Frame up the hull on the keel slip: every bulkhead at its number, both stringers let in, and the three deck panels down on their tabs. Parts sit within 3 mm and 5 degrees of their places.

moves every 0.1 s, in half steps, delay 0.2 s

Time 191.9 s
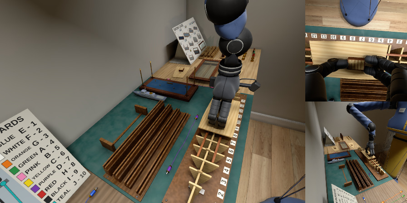C536 R550599352500600500447500415039t500469658i515530659m485530660e577472447

hold
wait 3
R499498496
R497498497
hold
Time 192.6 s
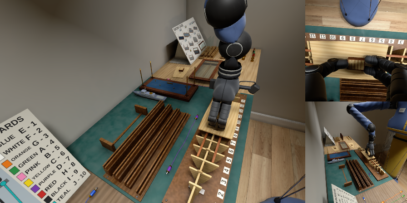C536 R550601352500600500447500415039t500469658i515530659m485530660e577473447

hold
hold
R502500500500502500500
R502504500
R501506498
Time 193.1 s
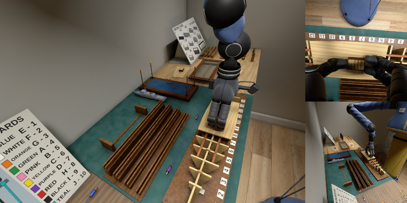C536 R550601352500600500447500415039t500469658i515530659m485530660e577473447

R501506498
R501506498
R501504498500500502500
R501502498
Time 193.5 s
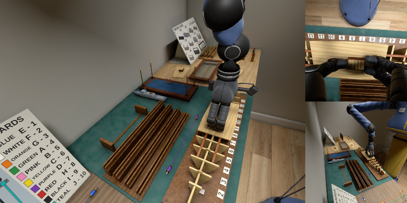C536 R550602352500600500446500416039t500469658i515530659m485530660e578474447

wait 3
Rt500504498i500496499m500496498
Rt500501500i500499500m500499500
Rt500498500i500501500m500501500
Rt500497500i500503500m500503500
Rt500497500i500503501m500503500
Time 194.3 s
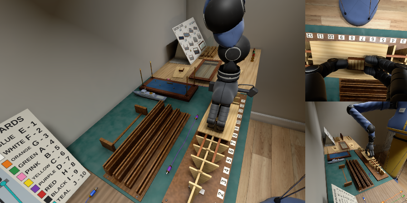C536 R550603352500600500446500416041t500468659i515531660m485531660e578475447

hold
Ri500501500
Rt500499500
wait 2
R501478498e499482502
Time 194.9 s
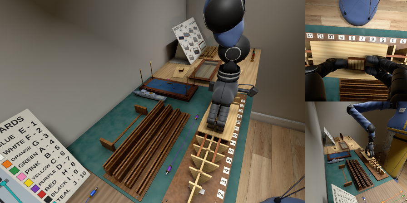C536 R550603352500600500446500416047t500465658i515534660m485534660e578475447

R504456499500498500500
R510442514500486500500
R517444537500470500500
R530464571502454500500i500501500
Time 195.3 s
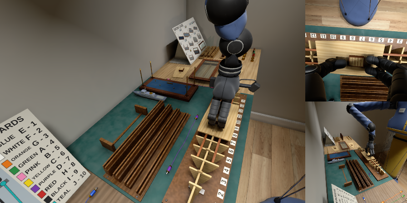C536 R551596353499600500450499413047t500464658i515534660m485534660e579469449

R538484596501444498500e594466569
R543496607500442498500e613472573
R543496607500440500500e621472571
R545498606500440500500e620474559
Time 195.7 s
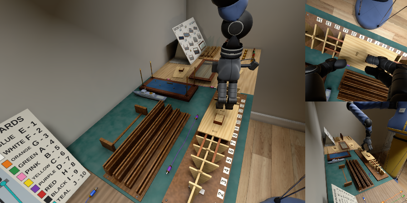C536 R556591369500600500480500402047t500464658i515534660m485534660e591463458

R543496605502440500500
R543496605502440500500
R543496605502440500500
R541496607500440500500e626482534
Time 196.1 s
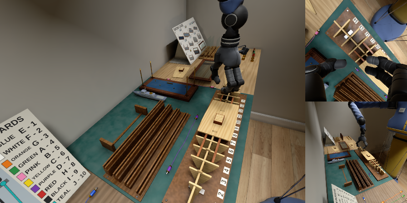C536 R566591392500600500524500403048t500464658i515535660m485534660e615458471

R541496607500440500500e622482527
R543494607502440500500e614480521
R541494607502440501500
R537496606502440500500
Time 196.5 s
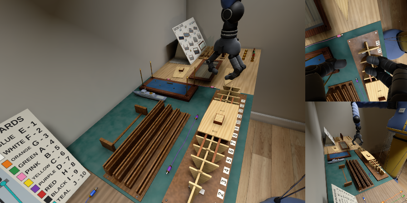C536 R574591415500600499564499423048t500464658i515535660m485534660e641454479

R533500607502440500500
R517498611502440500500
R504496614502440500500
R485494613502440501500
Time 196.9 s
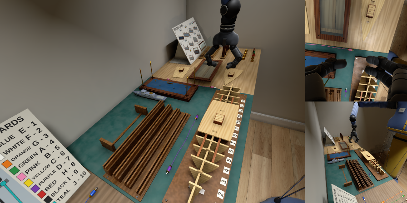C536 R582591439500600499591499458048t500464658i515535660m485534660e663452481

R469494609500440502500
R453496602502440500500
R442498597502440500500
R430498592502440501500
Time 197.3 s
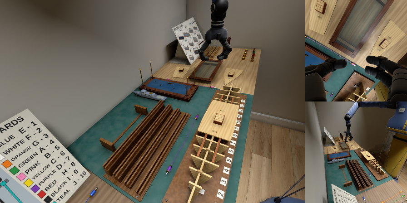C536 R577591463500600499600500501048t500464658i515535660m485534660e670451481

R425496589502440501500
R424496585502440501500
R424498585502440501500
R426500584502440501500e405496491
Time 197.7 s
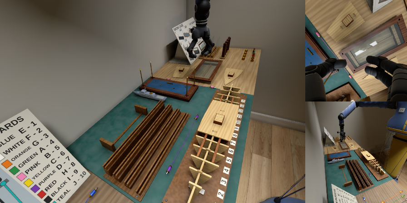C536 R562591483500600499590500544048t500464658i515535660m485534660e658450481

R428504582502442501500
R435520570502444501500
R450542554502450501500
R469558533502460501500
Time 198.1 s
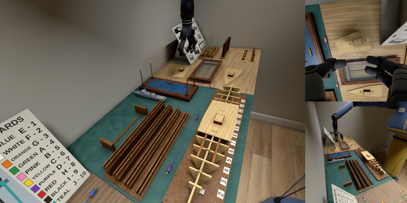C536 R547592501500600499563501577048t500464658i515535660m485534660e640449479

R485562516502470501500
R499558502504484501500
R501550496
R503536495
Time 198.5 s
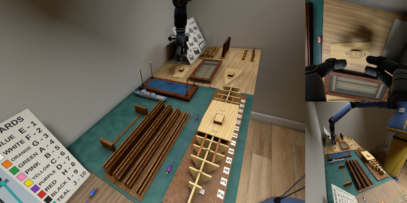C536 R540605508501600499540501592048t500464658i515535660m485534660e625455475

R503526495500500502500
R501512496
hold
hold
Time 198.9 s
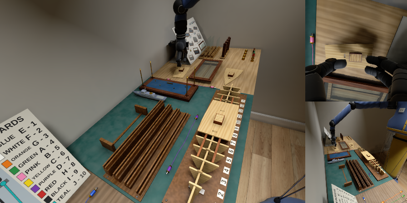C536 R541613508500600500539500592048t500464658i515535660m485534660e622460474

hold
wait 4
R503510495
R503526495
R501536496
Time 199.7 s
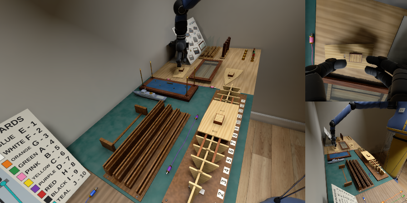C536 R541613508500600500539500592048t500464658i515535660m485534660e622460474

R500536498
R503530497
R503520497
R503508497
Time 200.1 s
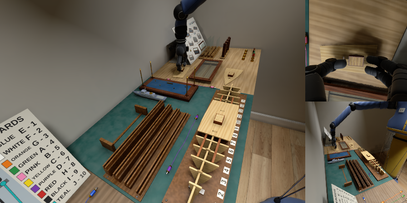C536 R540621508500600499539500592048t500464658i515535660m485534660e620465472

R501500498
hold
hold
Rt500503500i500496500m500496500
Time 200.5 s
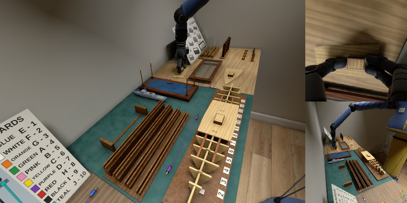C536 R541624508500600500539500592048t500464658i515535660m485534660e619467472

Rt500504500i500495500m500495500
hold
Rt500501500i500495500m500499500
Rt500503499i500499499m500499499
Rt500507498i500497499m500496499
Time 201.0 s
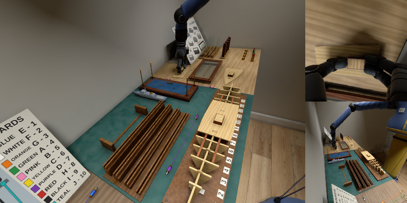C536 R541624508500600500539500592042t500467659i515530660m485531660e619467472

Rt500510496i500494497m500493497
hold
R501492498t500509496i500492497m500492497
R501480498t500509497
R500464498m500492498
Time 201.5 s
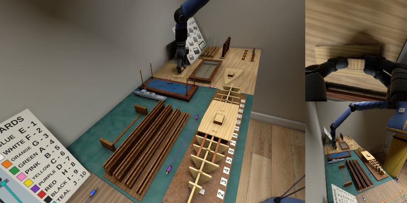C536 R541624508500600500539500592039t500469658i515531660m485530659e619467472

R501442498
R503424497
R503404497
R505392495500502500500e521442511
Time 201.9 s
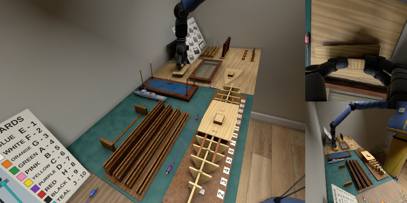C536 R541616508500600500539500592039t500469658i515530659m485530660e622463473

R515396486500518498500e532450511
R525412469500536498500e545468514
R541450451498550499500e555488513
R552478437498558499500e557504515
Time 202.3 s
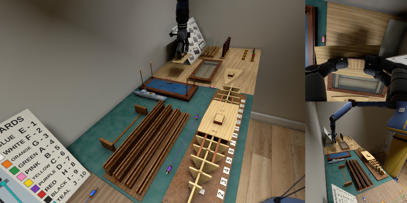C536 R543595506499600501547500588039t500469658i515530659m485530660e631450477

R559496432500560498500e559514512
R557496432500560500500e560512510
R557496432498560500500
R557496432498560499500
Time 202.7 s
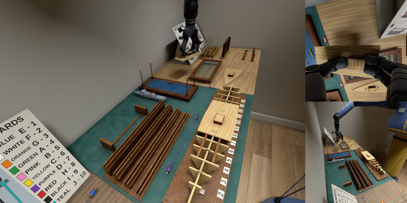C536 R553591493500600501579500562039t500469658i515530659m485530660e645449480

R557500430498560499500
R557498432498560500500
R558496434498560500500
R557498432498560499500e541506500
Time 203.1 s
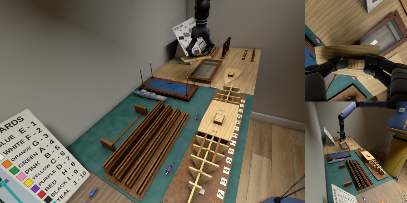C536 R565591480500600501598500522039t500469658i515530659m485530660e659451481

R550496428500560498500e533502500
R547496424500560500500e531506499
R540498420498560500500e529510499
R533498418498560500500e514508499
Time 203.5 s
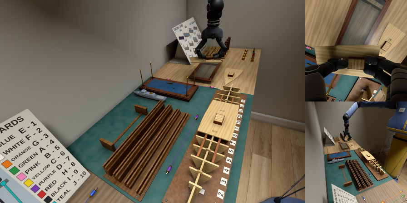C536 R577591465500600501597500477039t500469658i515530659m485530660e669452481

R524498416500560498500
R517496411500560498500
R509498411498560500500
R504498410498560500500
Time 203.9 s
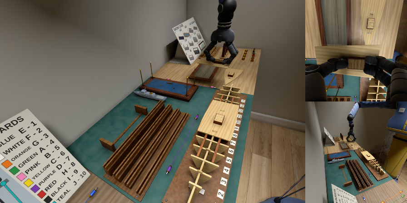C536 R583591446500600501574501433039t500469658i515530659m485530660e671454481

R496498410498560500500e457506500
R486496413500560500500
R483496414500560498500
R480498412498560499500
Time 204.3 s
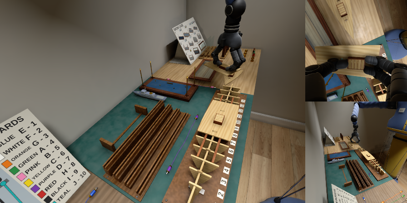C536 R583591430500600501543501410039t500469658i515530659m485530660e666455481

R482498412498560500500
R481496414500560500500e426510492
R481498414500560500500
R479500415500560500500
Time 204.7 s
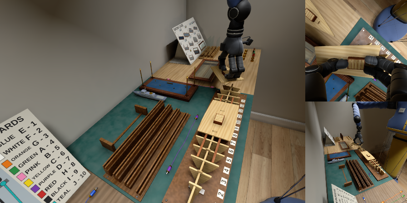C536 R579591412500600500500500400039t500469658i515530659m485530660e650458480

R484504419498556500500
R485510432498548500500
R490524453498536500500e457522484
R495534472500522500500
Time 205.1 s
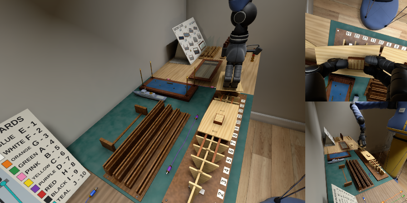C536 R575592395500600500459500409039t500469658i515530659m485530660e632462476

R499532488500510500500
R503524495
R503512497
R501502498
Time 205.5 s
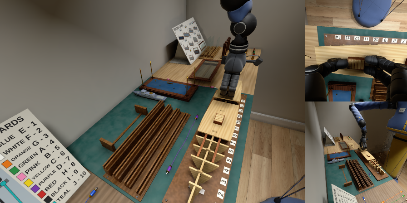C536 R574599390501600500447500416039t500469658i515530659m485530660e624467473

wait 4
R500498498
hold
R501498498
hold
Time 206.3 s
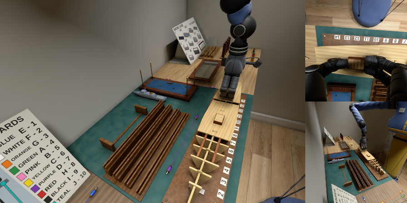C536 R574600390500600500447500415039t500469658i515530659m485530660e624468473

hold
R502502500
R502508500500500502500
R502508500
R501508498
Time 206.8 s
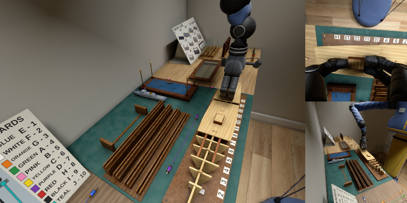C536 R574601390500600500447500415039t500469658i515530659m485530660e624468473

R501506496
R501504496
R501500498
R501500498
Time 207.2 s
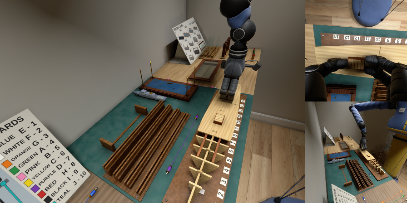C536 R574603390500600500447500415039t500469658i515530659m485530660e624470473

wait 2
Rt500504499i500496499m500496499
Rt500500501i500499500m500499500
Rt500498500i500501500m500501500
Rt500497500i500503500m500503500
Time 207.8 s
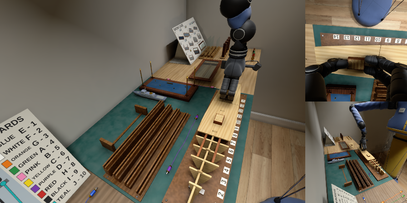C536 R574603390499600500447499415039t500469658i515530659m485530660e625470473

Ri500503501m500503500
Rt500498500
Ri500502501m500502500
Ri500503501m500502500
Rt500499500
hold
Rt500499500
Rt500499500
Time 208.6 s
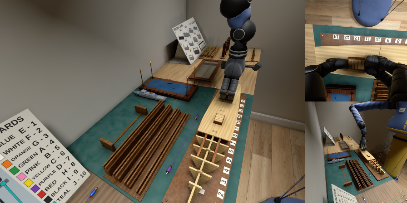C536 R574603390499600500447499415047t500465658i515534660m485534660e625470473

Ri500502501
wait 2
R500480498i500503502
R502460500
R507444513i500500499
R518444531502502500500i500498499e548460519
R532460560t500500501e584464524
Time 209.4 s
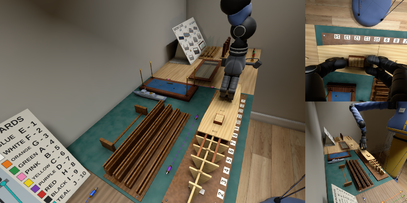C536 R574600391499600500447499415049t500464658i515536661m485535660e626468474

R548484585500502500500e622474525
R558496601500502500500e642480522
R559498605500504500500e644482516
R556496608e640482508
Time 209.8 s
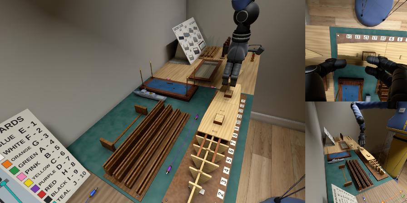C536 R580592403499600500446500416048t500464659i515535660m485535660e642461479

R554494610e632480500
R556496610502502500500
R558496607502504500500
R558496607
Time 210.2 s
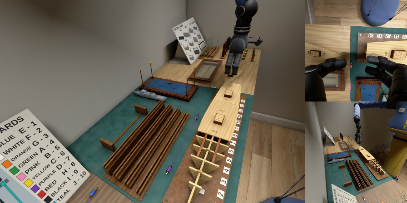C536 R592592426499600500445499417048t500464659i515534660m485535660e671457481

R556496608500502498500
R555500604
R550506595502504500500
R540526577
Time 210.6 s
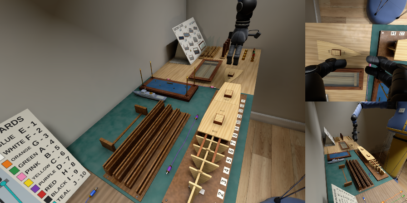C536 R604592450500600499443499418048t500464659i515534660m485535660e695455478

R531546556
R518558532502502500500
R510560514
R503554503
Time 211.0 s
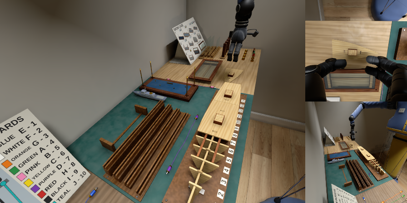C536 R612597467500600499442499419048t500464659i515534660m485535660e704454476

R501544498e473506507
R501532496e479504505
R499520496e481502505
R501510498e492502502
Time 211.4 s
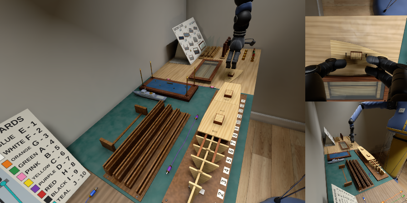C536 R614610470501600499441500419048t500464659i515534660m485535660e699456477

hold
R503498497
hold
R501500498
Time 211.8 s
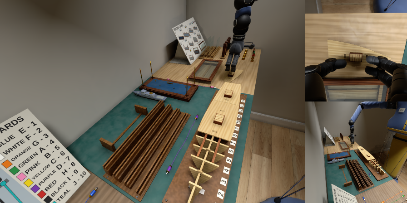C536 R614613469500600500441500419048t500464659i515534660m485535660e697457478

R500514498
R500530498
R500538498
R501538498
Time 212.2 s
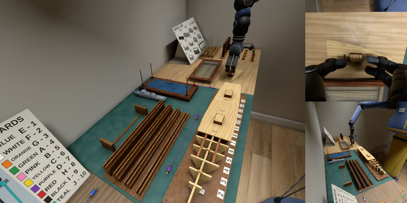C536 R613615469500600500441500419048t500464659i515534660m485535660e696457478

R501532498
R503522497
R501508498
hold
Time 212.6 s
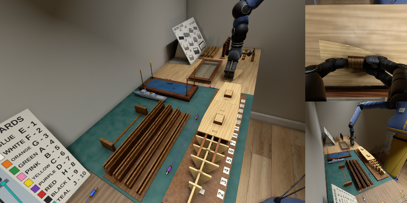C536 R613624469500600500441500419048t500464659i515534660m485535660e690460479

hold
hold
Rt500504500i500495501m500495501
hold
R501490498i500495500
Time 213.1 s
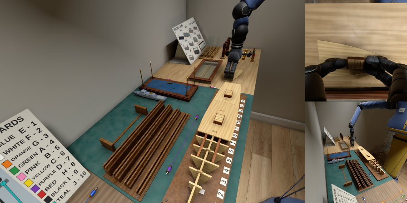C536 R613624469500600500441500419046t500465659i515533660m485534660e690460479

R502476500t500498500i500495500m500495500
R502454500t500503499i500498499m500498499
R501436498t500507497i500496498m500496498
R499414496t500512496i500495498m500495498
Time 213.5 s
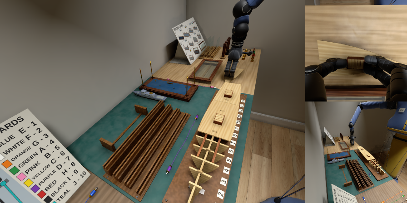C536 R614621470500600500441500419042t500465659i515529661m485529661e691460479

R499396496t500511496i500493497m500493497
R492392484i500492497
R479400458
R460428430500498498500
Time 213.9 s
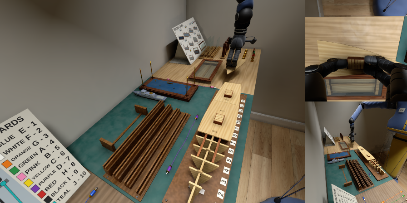C536 R613603469499600500441500419039t500468658i515529660m485530660e702455477

R445466404
R435492388500498498500e407506523
R434498383
R433494381500498500500
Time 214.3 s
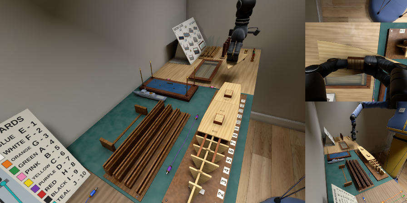C536 R605591453500600500442500419039t500468659i515529660m485529660e699454477

R439496379
R438496386498498500500e380512505
R436496386e370510500
R434496385
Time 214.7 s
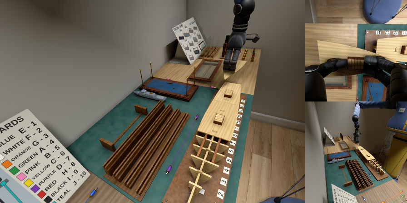C536 R591591429500600500442500418039t500468659i515529660m485529660e675457481

R438498384500498500500
R438498384
R440498383498498500500e362518467
R438496384498498500500e362514460
